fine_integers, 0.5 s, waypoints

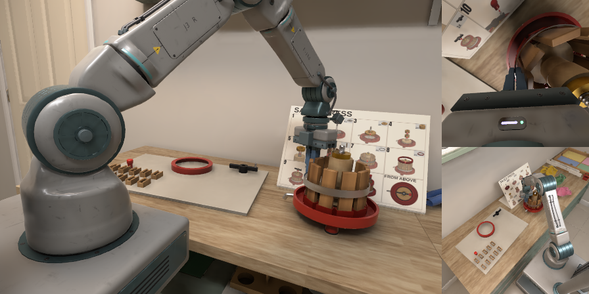R 562 -295 107, -3 -4 -100, -56 -82 5, 3. Base. Camera -193 -337 344, 89 38 -24, 41 -91 4
56221,-29478,10700,29597,-9156,-202,317,0,0,0

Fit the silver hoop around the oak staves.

56183,-29622,9572,29789,-9241,-125,2,2,0,4
